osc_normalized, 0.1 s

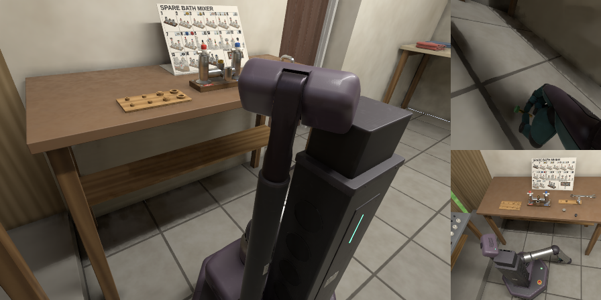R 303 -385 28, -8 15 -99, 90 44 0, 0, tips 17 37 106, 19 53 107, 7 44 66, -10 41 59, -22 41 53. Base. Camera -275 412 1151, 68 -50 -53, -56 -83 5

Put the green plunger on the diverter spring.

[0.000, 0.000, 0.049, 0.000, 0.000, 0.000, 1.00, 0.000, 0.000, 0.000, 0.000, 0.000, 0.000, 0.000, 0.000, 0.000, 0.000, 0.000, 0.000, 0.000, 0.000, 0.000, 0.000, 0.000, 0.000]
